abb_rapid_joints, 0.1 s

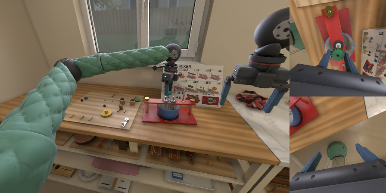R joints 114 49 -85 125 -64 99 -101, 556 -149 261, 0 0 -100, 0 -100 0, 110. L joints 102 40 -87 105 101 -97 -35, 746 128 172, 0 0 -100, 98 -17 0, 42. Torso joints 504. Base. Camera 147 33 461, 82 33 -48, 37 -93 0
T_ROB_R: MoveAbsJ [113.8,48.6,-85.3,125.3,-64.4,98.8,-100.7], vmax, fine, tool0;
T_ROB_R: g_MoveTo 110.0;
T_ROB_L: MoveAbsJ [101.8,40.2,-87.5,104.8,101.0,-97.1,-34.5], vmax, fine, tool0;
T_ROB_L: g_MoveTo 42.4;
Set_torso [504.5];
Set_base [0.0,0.0,0.0];

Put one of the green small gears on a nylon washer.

T_ROB_L: MoveAbsJ [101.1,41.0,-87.7,105.1,100.2,-96.7,-35.1], vmax, fine, tool0;
T_ROB_L: g_MoveTo 37.5;
